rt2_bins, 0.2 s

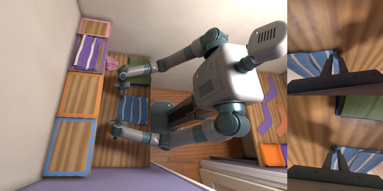R 572 -71 18, -5 47 -88, -100 -1 5, 20. L 580 119 18, -5 -47 -88, 100 0 -6, 21. Base. Camera 577 339 1202, -16 -35 -92, -98 -1 17

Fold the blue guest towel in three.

0 126 128 128 127 128 128 226 126 128 128 128 126 128 228 128 128 128
